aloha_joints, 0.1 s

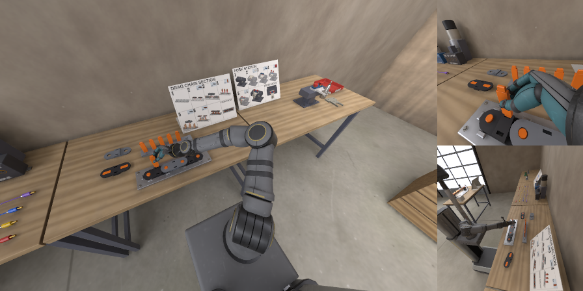R joints 45 62 66 111 -8 -4 5, 532 225 100, -5 80 -60, 100 8 2, 6, tips 13 28 105, 18 47 105, 3 46 106. Torso joints 535. Base. Head -26 49. Camera 10 125 685, 60 -29 -75, -44 -90 0
[0.786, 1.090, 1.156, 1.932, -0.140, -0.062, 0.091, 0.08, 0.013, 0.028, 0.105, 0.018, 0.047, 0.105, 0.003, 0.046, 0.106, 0.535, 0.000, 0.000, 0.000, -0.450, 0.849]

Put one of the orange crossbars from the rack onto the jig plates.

[0.757, 1.109, 1.138, 1.919, -0.143, -0.081, 0.086, 0.00, 0.013, 0.032, 0.105, 0.017, 0.045, 0.105, 0.003, 0.044, 0.105, 0.535, 0.000, 0.000, 0.000, -0.448, 0.849]
